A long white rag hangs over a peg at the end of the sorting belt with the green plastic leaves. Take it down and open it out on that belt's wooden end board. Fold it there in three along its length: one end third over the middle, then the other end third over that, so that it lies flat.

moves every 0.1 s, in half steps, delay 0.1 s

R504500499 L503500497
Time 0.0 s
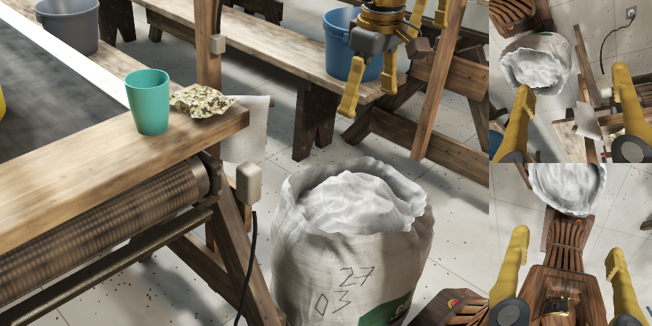C536 R594592490500600500574500567100e667547512 L553597427501600499426500432100e626516418

R503498497
L500502500501496501500
L496506504503492503500e468508512
L490512509503486506500e461506508
L485516513504482507500e456504502
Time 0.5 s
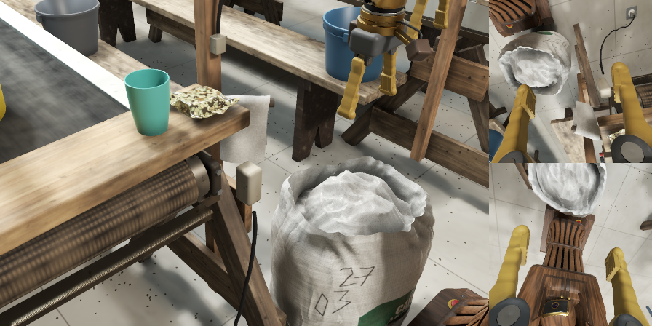C536 R594592490500600500574500567100e667547512 L552598427500600500428500430100e625516417

L480520520507476507500e452504500
L477524526511470509500e448506496
L474528534514462509500e444506494
L471530542518456511500e440506489
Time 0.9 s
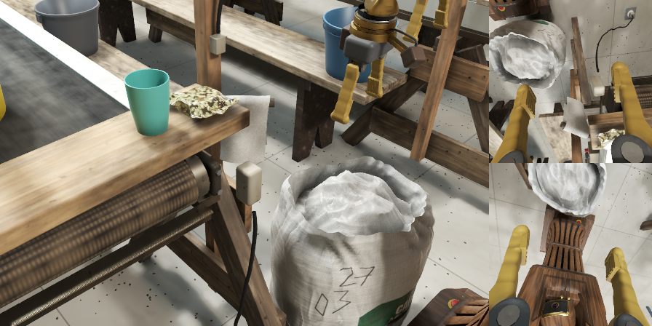C536 R594592490500600500574500567100e667547512 L548602431496600504440500420100e621515414

L470528554522452513500e437504487
L470526562528448513500e436506482
L473520572535444512500e433508479
L475514584542440508500e431510476
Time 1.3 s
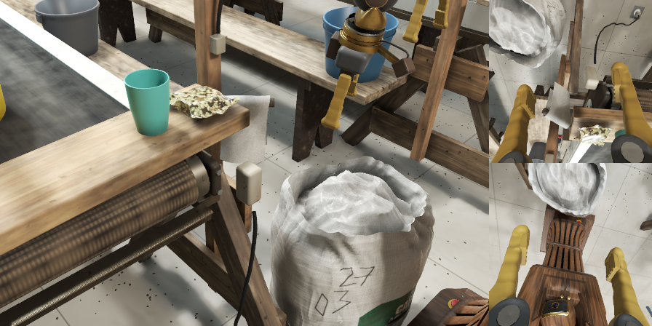C536 R594592490500600500574500567100e667547512 L543608441486598514467509406100e613514408

L479502597552436504500e426512475
L482490609562434498500e421516471
L486476622574432493500e414522467
L492454641589428482500e403530461
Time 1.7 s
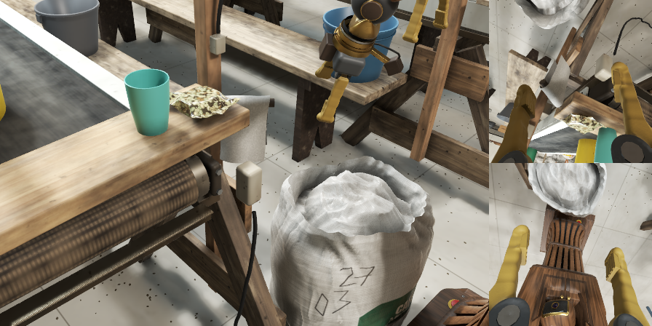C536 R594592490500600500574500567100e667547512 L538609459475590536504538408100e604514399

L495428654604428472500e388542455
L492404650613430461500e372560453
L477396622610434458500e362578454
L453400579597436459500e360596454
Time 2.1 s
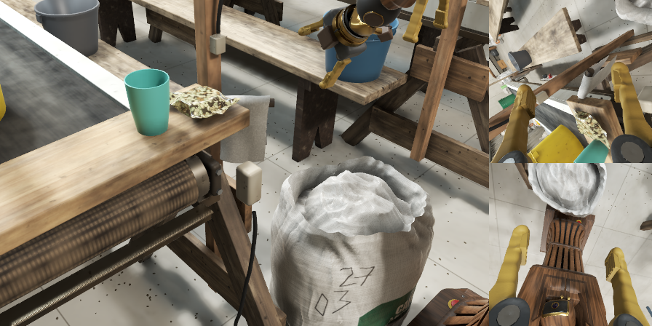C536 R594592490500600500574500567100e667547512 L537597486464562570547577456100e587521388

L429422531577438460500e367610456
L407450483559436461500e378620456
L398478446543436459500e396622456
L397498418531438454500e415618455
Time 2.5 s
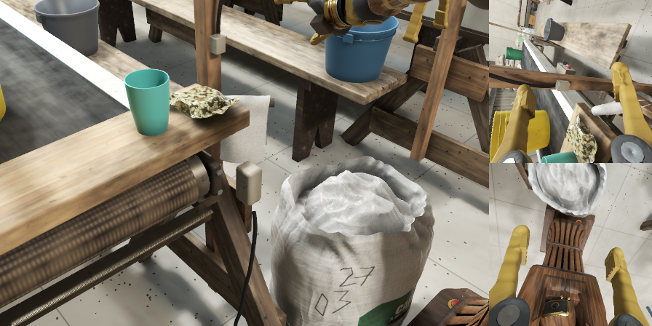C536 R594592490500600500574500567100e667547512 L524584492447539575571569515100e567538376

L404508401523442450500e434608457
L417510395521446449500e451596460
L431508393523452450500e468580464
L445500396524456452500e479566468
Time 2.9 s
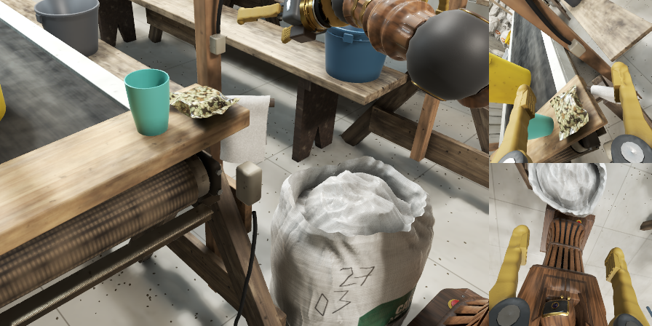C536 R594592490500600500574500567100e667547512 L507585475435547560576541550100e558557363

L456494405525460456500e487552474
L466490417525466462500e491540484
L476490431522472470500e494530490
L483490445517480477500e494518500
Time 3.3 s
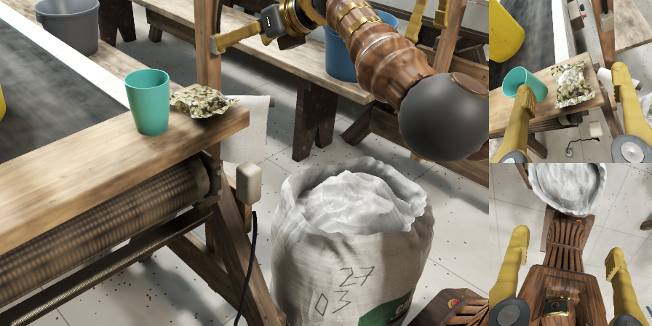C536 R594592490500600500574500567100e667547512 L499585459436555553569511572100e558567354

L489492461511486485500e494508508
L495494480506492492500
L500496492
hold
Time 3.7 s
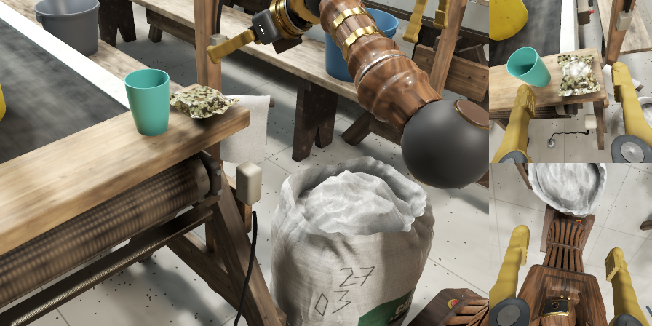C536 R594592490500600500574500567100e667547512 L497584453436557552563500577100e558569352

hold
hold
L503498497
L506496495
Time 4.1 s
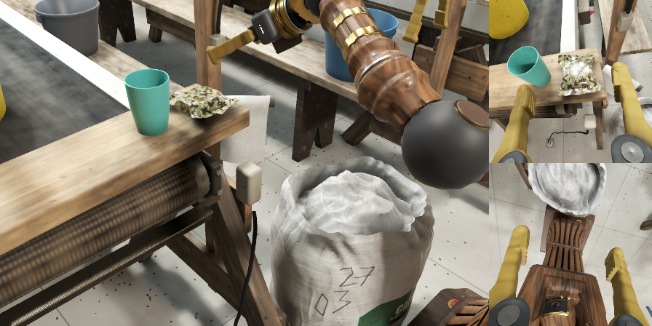C536 R594592490500600500574500567100e667547512 L497584453436557552563500578100e558569352

hold
hold
hold
hold
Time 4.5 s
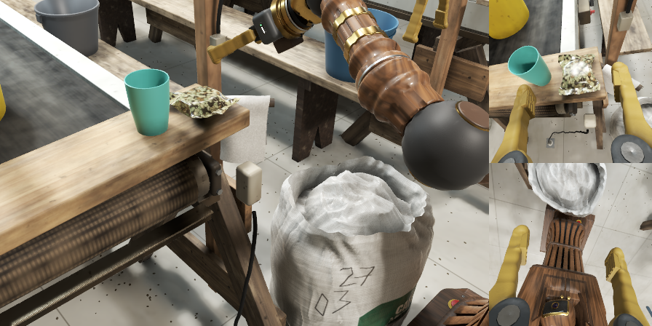C536 R594592490500600500574500567100e667547512 L497583453436557552563500578100e558569352

R503506497e485522498 L503506497e491498526
R503520497e485538498 L503520497e491512526
R503540497e486554499 L503540497e493528525
R503554497e486566502 L503554497e492540524
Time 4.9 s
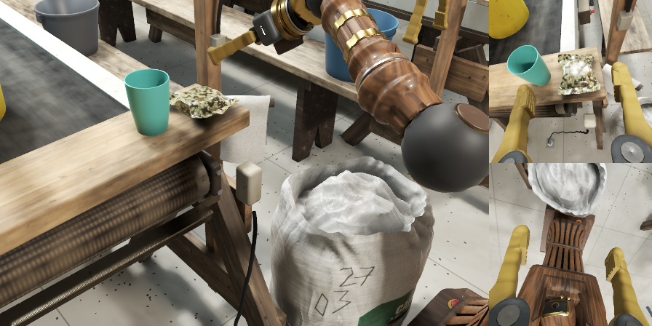C536 R594594490500600500574500567100e667550512 L497586453436557552563500578100e558572352

R503558497e486568502 L503556497e492542524
R503554497e486566499 L503552497e492540524
R503550497e486566499 L503550497e493540525
R503548497e487564498 L503546497e493540525
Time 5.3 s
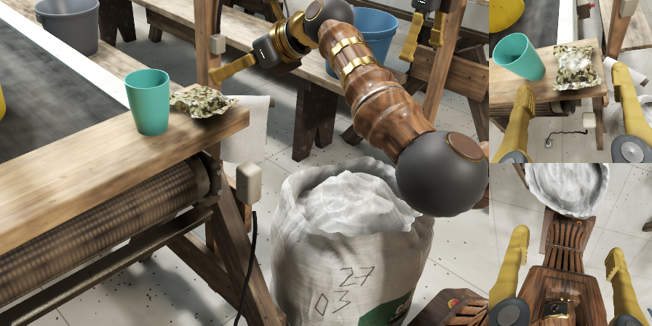C536 R594604490500600500574500567100e667560512 L497596453436557552563500578100e558581352

R503542497e486562496 L503540497e493538525
R501528499e486552494 L501528499e493528528
hold
hold
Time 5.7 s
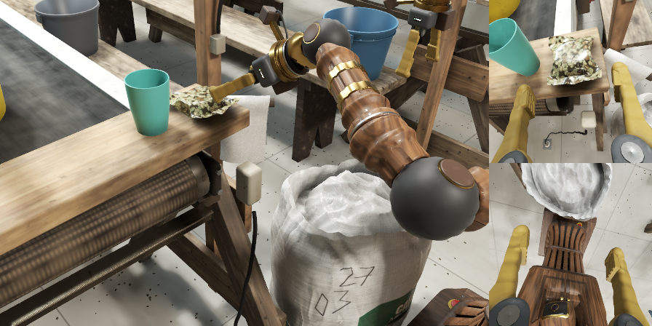C536 R594611490500600500574500567100e667567512 L497603453436557552563500578100e558588352

L503498497
hold
hold
hold
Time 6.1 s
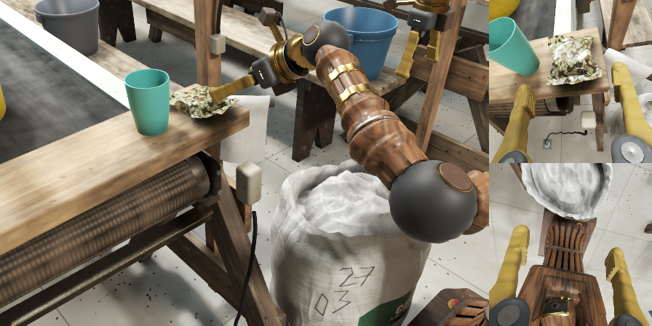C536 R594611490500600500574500567100e667567512 L497603453436557552563500578100e558588352

L484512515
L463522530
L448532544
L446532545
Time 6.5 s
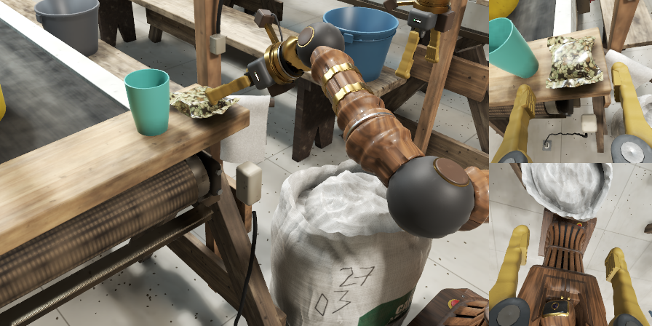C536 R594611490500600500574500567100e667567512 L493605456437558551563500578100e556587357

L449532542
L454534538
L464536532
L473536524
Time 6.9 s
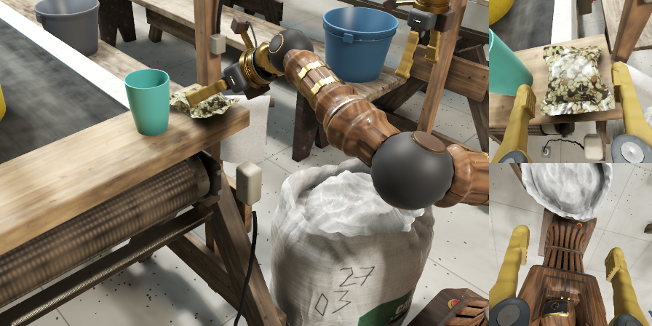C536 R594611490500600500574500567100e667567512 L483612464437558551563500578100e554586366

L484536515
L490536506
L497526503
hold
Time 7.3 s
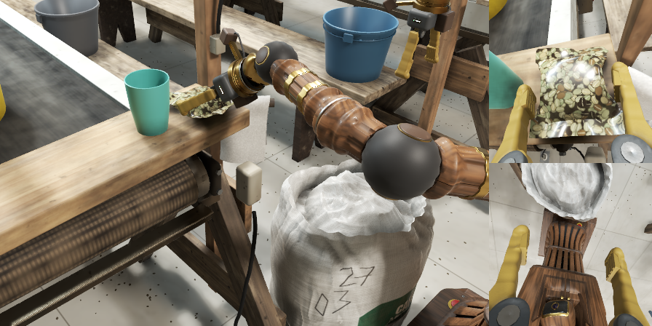C536 R594611490500600500574500567100e667567512 L480618467436558551563500578100e553587369

hold
L503498497501500499500
hold
hold
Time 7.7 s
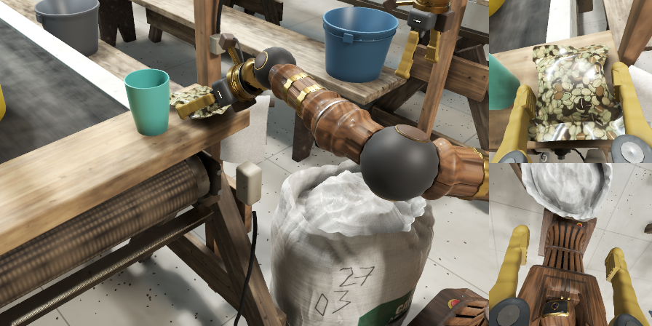C536 R594611490500600500574500567100e667567512 L480619467437557552563500578100e553587370

hold
hold
hold
hold
